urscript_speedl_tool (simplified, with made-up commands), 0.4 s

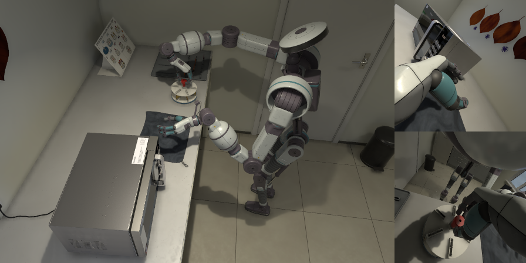R -67 1295 1679, 0 100 0, 91 0 -42, 35, tips 21 27 153, 33 84 154, 9 82 155. L -169 1248 1212, -90 26 36, 37 0 93, 56, tips 21 -20 153, 34 -96 154, 9 -96 154. Base. Camera 1439, 1 73 68, 100 -2 0

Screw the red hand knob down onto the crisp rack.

right: speedl(in_tool([0.000, -0.001, 0.004, 0.00, 0.00, 0.09]), a=5)
right: rq_move(218)
right: set_thumb([0.002, 0.014, 0.000])
right: set_index([0.000, -0.008, 0.000])
right: set_middle([0.000, -0.009, -0.001])
left: speedl(in_tool([0.000, 0.000, 0.000, 0.00, 0.00, 0.00]), a=5)
left: rq_move(135)
left: set_thumb([0.000, 0.000, 0.000])
left: set_index([0.000, 0.000, 0.000])
left: set_middle([0.000, 0.000, 0.000])
set_base([0.000, 0.000, 0.000])
